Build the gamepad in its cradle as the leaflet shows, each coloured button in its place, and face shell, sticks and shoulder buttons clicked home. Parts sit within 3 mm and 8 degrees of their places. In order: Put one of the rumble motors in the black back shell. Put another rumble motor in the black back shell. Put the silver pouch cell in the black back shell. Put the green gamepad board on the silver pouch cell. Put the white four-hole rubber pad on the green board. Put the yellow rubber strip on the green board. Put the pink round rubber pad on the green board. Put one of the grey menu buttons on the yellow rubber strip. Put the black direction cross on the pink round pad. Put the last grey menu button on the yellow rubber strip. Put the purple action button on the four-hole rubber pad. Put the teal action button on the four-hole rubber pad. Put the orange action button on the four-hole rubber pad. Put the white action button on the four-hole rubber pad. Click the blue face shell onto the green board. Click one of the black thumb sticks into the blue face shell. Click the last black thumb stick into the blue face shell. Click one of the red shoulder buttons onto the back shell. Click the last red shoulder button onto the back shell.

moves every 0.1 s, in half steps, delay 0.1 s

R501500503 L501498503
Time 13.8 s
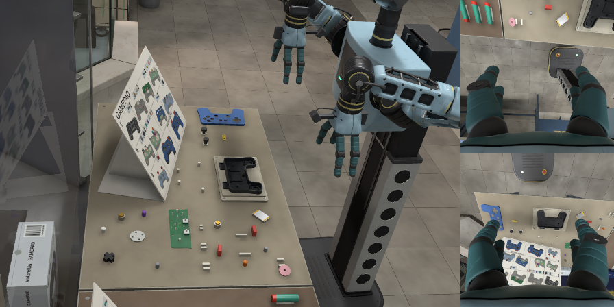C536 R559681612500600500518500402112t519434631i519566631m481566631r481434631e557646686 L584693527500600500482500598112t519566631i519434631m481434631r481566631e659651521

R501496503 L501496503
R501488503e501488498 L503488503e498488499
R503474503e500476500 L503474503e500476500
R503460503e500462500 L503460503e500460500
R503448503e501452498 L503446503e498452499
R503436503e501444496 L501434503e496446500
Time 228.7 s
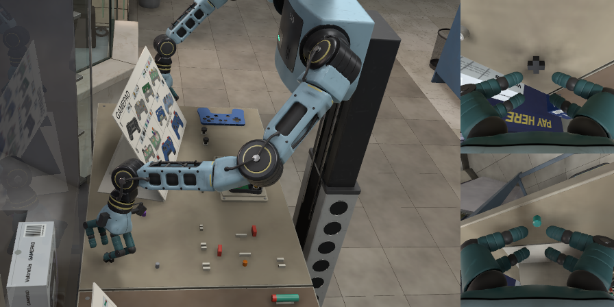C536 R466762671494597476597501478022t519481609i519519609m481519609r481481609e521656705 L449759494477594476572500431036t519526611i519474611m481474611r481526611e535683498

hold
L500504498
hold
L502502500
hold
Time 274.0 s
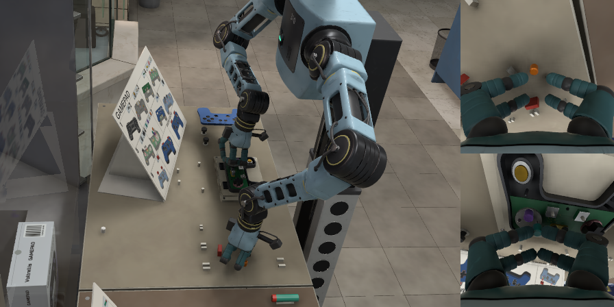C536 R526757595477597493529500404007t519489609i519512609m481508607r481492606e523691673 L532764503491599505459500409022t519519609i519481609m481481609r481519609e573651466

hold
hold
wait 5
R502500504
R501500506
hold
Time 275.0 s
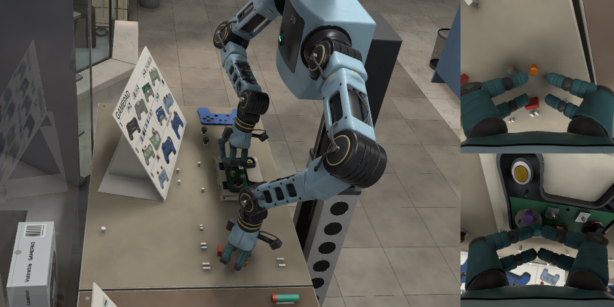C536 R526758595477597493529500404007t519489609i519512609m481508607r481492606e523691673 L532764503491599505459500409022t519519609i519481609m481481609r481519609e573651466

hold
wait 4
R504500500
R504502498
hold
R500504500
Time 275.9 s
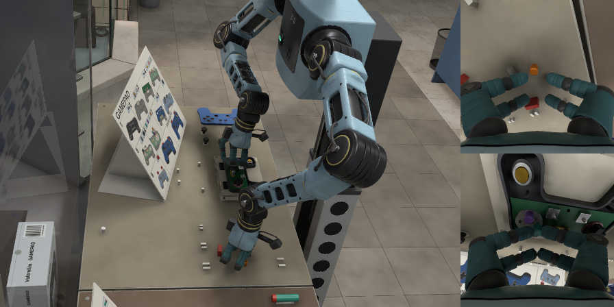C536 R526758595477597493529500404007t519489609i519512609m481508607r481492606e523691673 L532764503491599505459500409022t519519609i519481609m481481609r481519609e573651466

R500506500
hold
hold
hold
R502500502
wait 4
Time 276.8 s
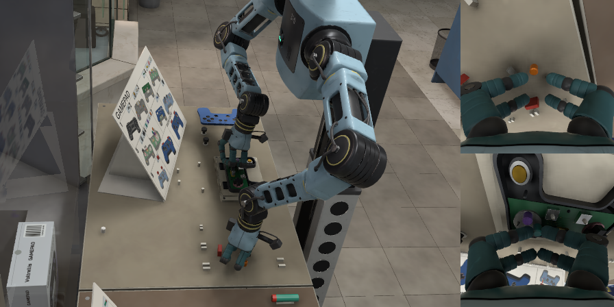C536 R526759595477597493529500404007t519489609i519512609m481508607r481492606e523691673 L532764503491599505459500409022t519519609i519481609m481481609r481519609e573651466

R502502502 L506500505500498500500
R502504504 L509502507
L511502507
R502504504 L509502505
R502504502 L506506505
R502506502 L504510502
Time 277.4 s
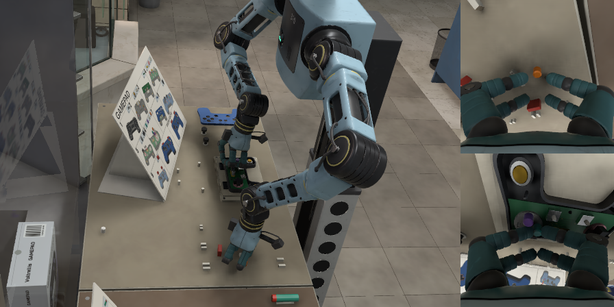C536 R526760595477597493529500404007t519489609i519512609m481508607r481492606e524691673 L533765503491599505459500409022t519519609i519481609m481481609r481519609e573652466

L502512502
L502510502
L502508502
hold
hold
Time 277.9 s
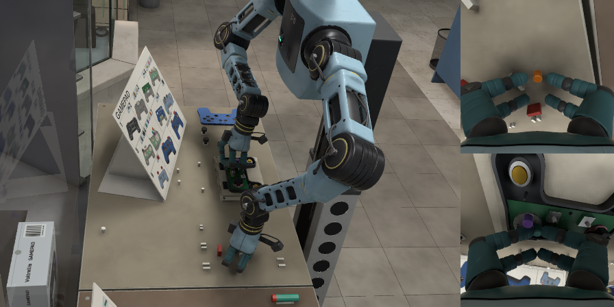C536 R526760595477597493529500404007t519489609i519512609m481508607r481492606e524691673 L533767503491599505460501409022t519519609i519481609m481481609r481519609e573653466

hold
Rt500502499i500497498 Lt500495500i500505500m500505500r500495500
Rt500501500i500499499
Rt500499500i500501500m500501500r500499500 Li500505500m500505500
Rt500496500i500503500m500503500r500497500 Lt500495500i500505500m500505500r500495500
Rt500495500i500504500m500505500r500495500 Li500505500m500505500r500495500
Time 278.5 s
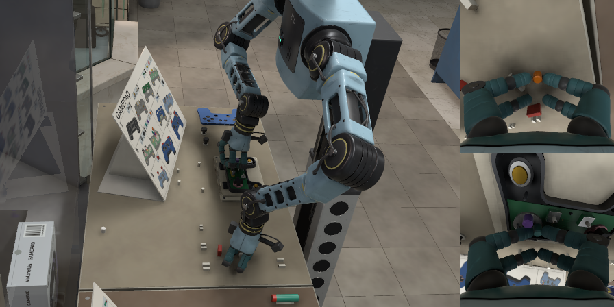C536 R526760595477597493529500404009t519488609i519513609m481508607r481491606e524691673 L533767503491599505460501409012t519514609i519486609m481486609r481515609e573653466

Lt500499500i500501499m500501500r500499500
Ri500501500 Lt500499498i500503497m500502498r500498498
Li500504497
Lt500497498i500505497m500503498r500497498
Li500504498
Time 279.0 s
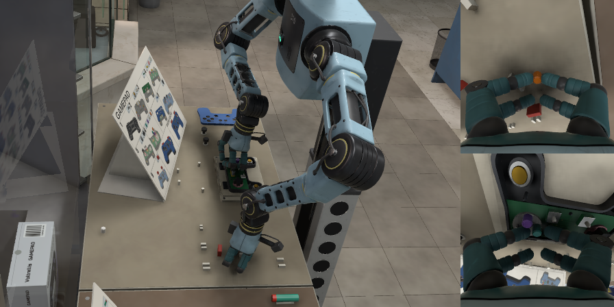C536 R526760595477597493529500404016t519484609i519516609m481513607r481487607e524691673 L533767503491599505460501409008t519512608i519488608m481490607r481511607e573653466

hold
Rt500499501
Lt500498499
hold
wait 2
L502498504
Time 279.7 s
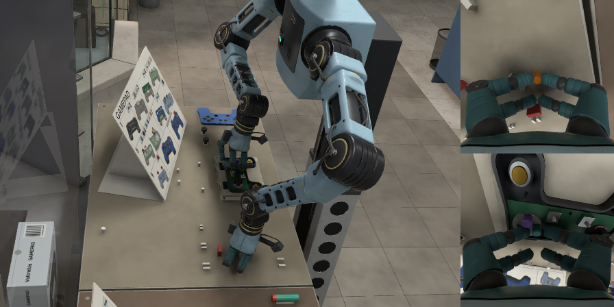C536 R526760595477597493529500404016t519484609i519516609m481513607r481487607e524691673 L533767503491599505460501409008t519512608i519488609m481492607r481509607e573653466

L501498506
hold
hold
hold
R502496502 L502498502
R502488502 L502494502
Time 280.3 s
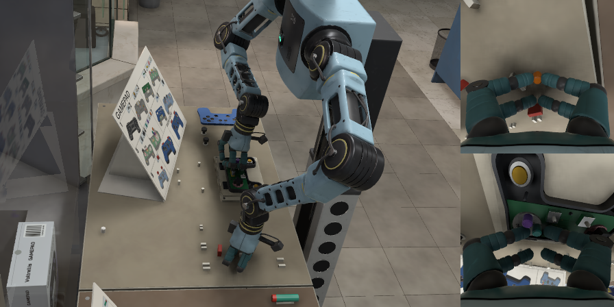C536 R526760595477597493529500404016t519483609i519516609m481513607r481487607e524691673 L533767504491599505460501409008t519512608i519488609m481492607r481509607e573653466

R502476500m500501500 L502488502
R502466502t500501500m500502501r500499502 L502480502
R501464506m500503502r500498502 L501466506498498500500
R500470516 L500454516
R500480536502502498500r500498501 L498448538500496500500
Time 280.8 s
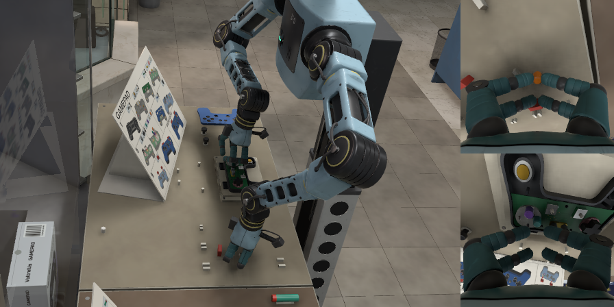C536 R526755596477597493529500404016t519484610i519516609m481515608r481486608e523690674 L533763504491599504460500408008t519512608i519488609m481492607r481509607e573651466

R499490560503504494500 L495450566500494500500
R498496588503506492500 L493462598500490500500
R497498610503508490500t500494500i500506500m500506500r500494501 L488476623500488500500
R496498626503510488500t500485505i500515505m500515506r500485506 L486488639500486500500
R497500633504510486500t500482508i500518508m500519508r500481509 L485494645500484502500e450610547
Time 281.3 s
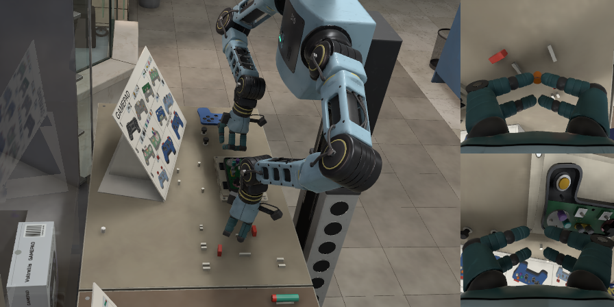C536 R525753611481598495526500403021t519481610i519518610m481518609r481482609e524685686 L531756521491599504465500406008t519512608i519488609m481492607r481509607e572654467

R497500636504510486500 L487496649500484502500
R497498636503510488500m500508504 L487496649500486502500
R497498636503510488500 L487498649500486500500
R497498636503510488500i500502501 L487498649500486500500
R497500636504508486500 L489498648500484500500
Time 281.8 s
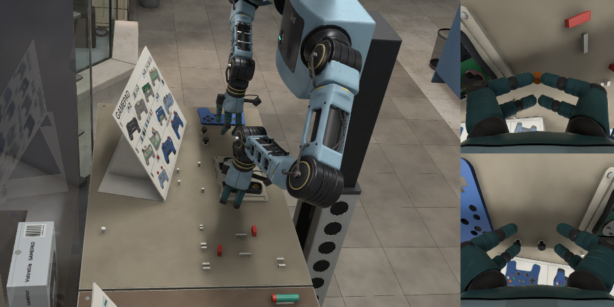C536 R524753639490599498519500402053t519465618i519534617m481535617r481465618e533666707 L528755551490599502476500403008t519512608i519488608m481492607r481509607e561678479

R497502633504508486500 L489498648500484500500
R498508621503508488500 L489498648502484500500
R498516604503508490500 L489498646502486502500
R499522578 L490496640502486502500
R500526554500504496500 L491496630502486502500
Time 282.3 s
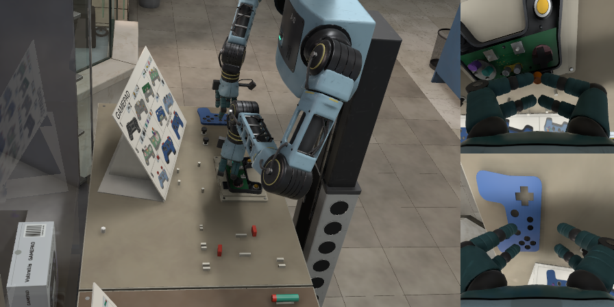C536 R524756665499600500513500401054t519465618i519535618m481535618r481465618e544647717 L525756584490599501488499401007t519512608i519488608m481492607r481509607e551698510

R501524528 L492496606502488500500
R501518512 L495498580502492500500
L499500548
L499502524
L501508508
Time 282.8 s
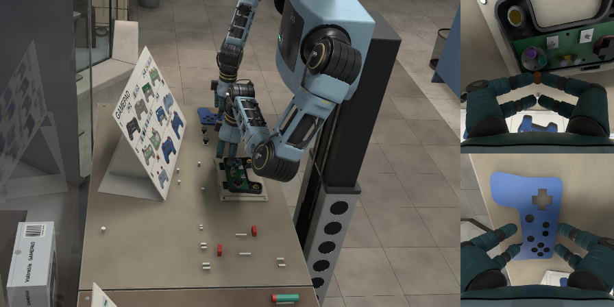C536 R523759669500600500512500401054t519465618i519535618m481535618r481465618e544647717 L523755601490599500493500400007t519512608i519488608m481492607r481509607e548701526

L502512500
L502514498
L502512498
hold
hold
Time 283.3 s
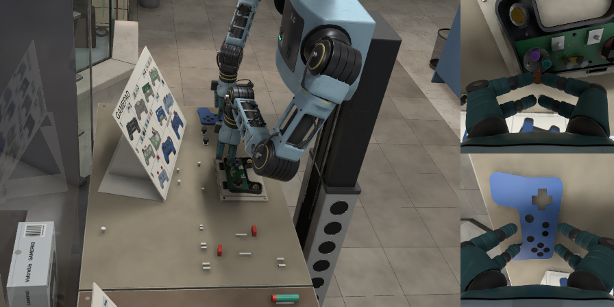C536 R523759669500600500512500401054t519465618i519535618m481535618r481465618e544647717 L523758601490599501493500400007t519512608i519488608m481492607r481509607e549701526

hold
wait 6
R503498494 L502500496
hold
L502500496
hold
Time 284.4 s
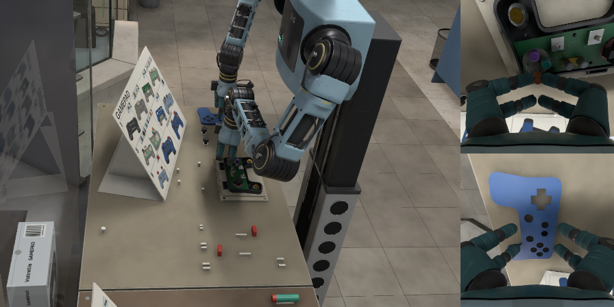C536 R523759669500600500512500401054t519465618i519535618m481535618r481465618e544648717 L523758601490599501493500400007t519512608i519488608m481492607r481509607e549701526

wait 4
L502504496
L502508496
L502508498
L502508498
hold
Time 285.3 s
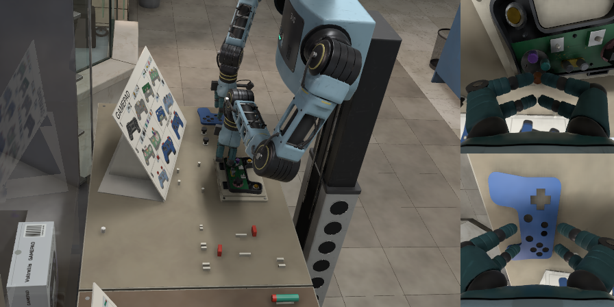C536 R523759669500600500512500401054t519465618i519535618m481535618r481465618e544648717 L523759600490599501493500400007t519512608i519488608m481492607r481509607e549701526

L502504498
hold
L500502498
hold
hold
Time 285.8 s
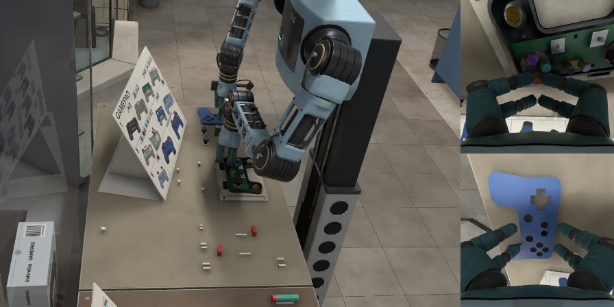C536 R523759669500600500512500401054t519465618i519535618m481535618r481465618e544648717 L523760600490599501493500400007t519512608i519488608m481492607r481509607e549701526

hold
hold
hold
L502502500
L502504500
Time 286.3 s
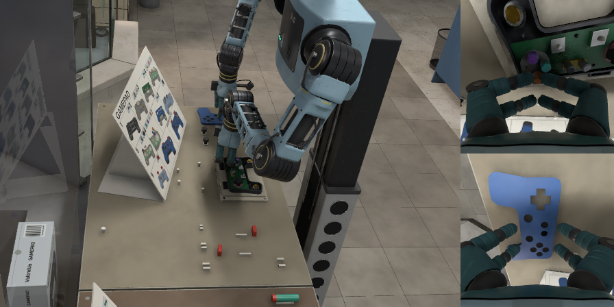C536 R523759669500600500512500401054t519465618i519535618m481535618r481465618e544648717 L523760600490599501493500400007t519512608i519488608m481492607r481509607e549701526

L504506500
L502506498i500503499
L502504498t500499500i500501500
Lt500501500i500499500m500499500r500501500
Lt500503500i500496500m500497500r500503500
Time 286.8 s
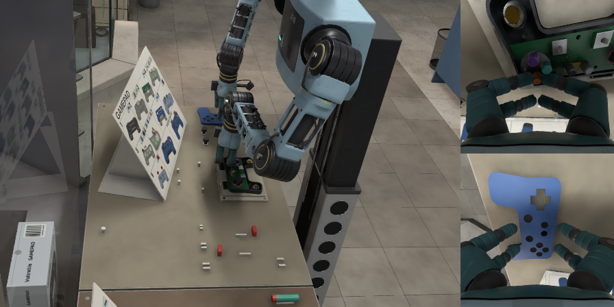C536 R524759669500600500512500401054t519465618i519535618m481535618r481465618e544648717 L523761600490599501493500400008t519512608i519488609m481492607r481509607e549701526

Lt500504500m500496500r500504500
hold
Lt500501500
hold
L502498498i500499500
L502494498
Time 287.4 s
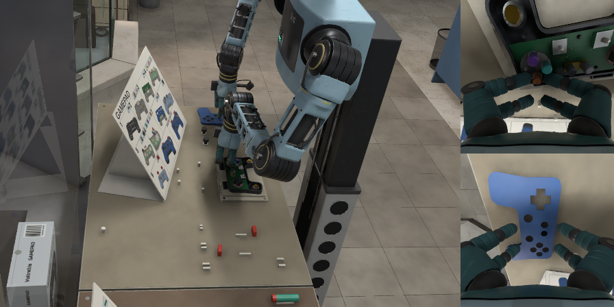C536 R523759669500600500512500401054t519465618i519535618m481535618r481465618e544648717 L523761600490599501493500400015t519516608i519485608m481488607r481513607e549701526

L502488498m500498500r500501500
L502478498m500497501r500502501
L502470498t500500501m500497502r500502502
L502472498i500500501r500502502
L500480496
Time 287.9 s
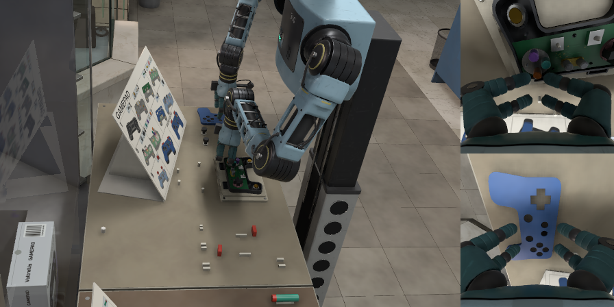C536 R523759669500600500512500401054t519465618i519535618m481535618r481465618e544648717 L523758600490599501493500400015t519516609i519484608m481485608r481515608e549701526

L493488489
L484496478500500502500
L472500461500502504500
L462502441499504506500t500503500i500497500m500496501r500504501
L456502423499504506500
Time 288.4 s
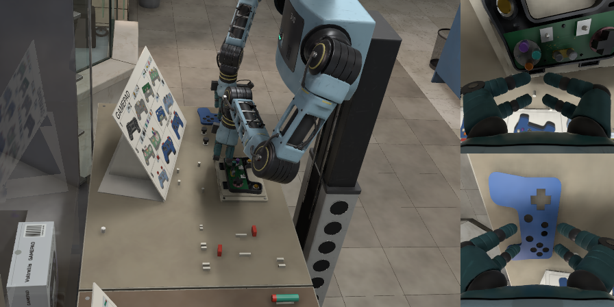C536 R523759669500600500512500401054t519465618i519535618m481535618r481465618e544648717 L520756597489599501493500400016t519516609i519484609m481484609r481515609e548700523

L452502410501504508500t500503500m500497500r500503500
L453502400501504508500
L456502394501504508500
L458502391499504508500
L460502389499504508500
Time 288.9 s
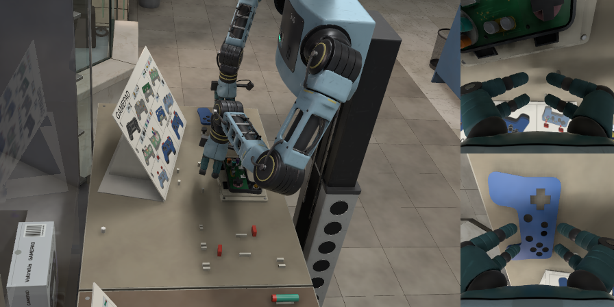C536 R523759669500600500512500401054t519465618i519535618m481535618r481465618e544648717 L510757578484599502490500401022t519519609i519481609m481481609r481519609e548696508

L463502387499504508500
L463504387501504508500
L461506387501504508500
L458506389501506508500
L454504392501506508500
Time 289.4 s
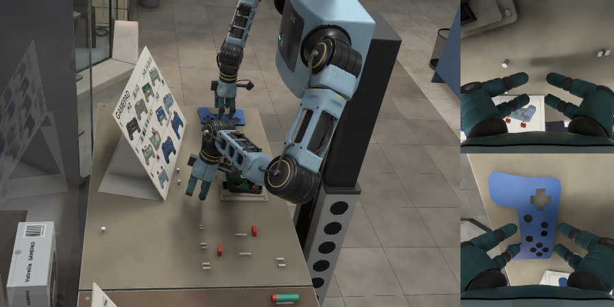C536 R523759669500600500512500401054t519465618i519535618m481535618r481465618e544648717 L502758555478598503487500401022t519519609i519481609m481481609r481519609e552687491

L451504396501504508500
L447504401501504508500
L442502407501504508500
L435502416501504508500
L428502423501504508500
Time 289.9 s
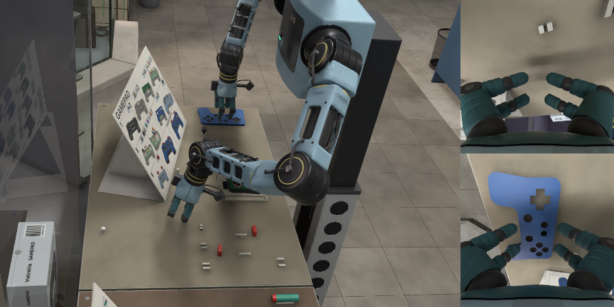C536 R523759669500600500512500401054t519465618i519535618m481535618r481465618e544648717 L491759534474596505483500401022t519519609i519481609m481481609r481519609e555678481

L417502434501504508500
L410502443501504508500
L399502454501504508500
L389502465501504508500
L375502480501504508500e426510546
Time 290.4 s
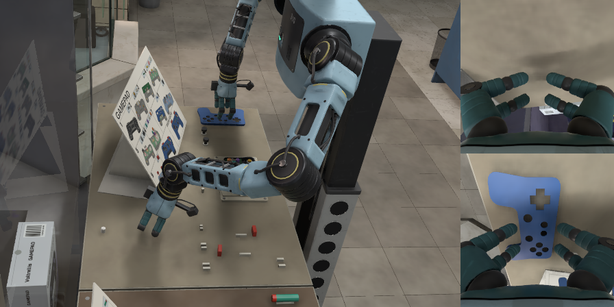C536 R523759669500600500512500401054t519465618i519535618m481535618r481465618e544648717 L470760521469595507480500402022t519519609i519481609m481481609r481519609e548676482

L368500495501504508500
L366498507499504508500
L377498516499504508500
R502500500 L405498517
L436498517
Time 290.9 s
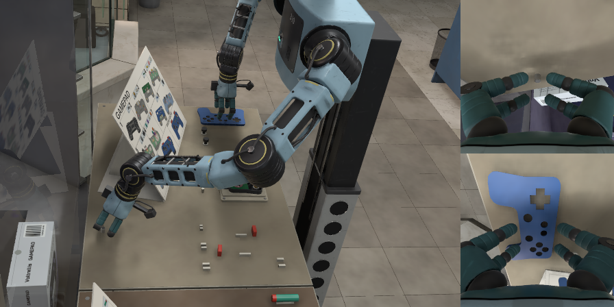C536 R523759669500600500512500401054t519465618i519535618m481535618r481465618e544648717 L444760522465593509476500403022t519519609i519481609m481481609r481519609e531678497

L465500510
L485502504500500502500
L496504500
L500504500
hold
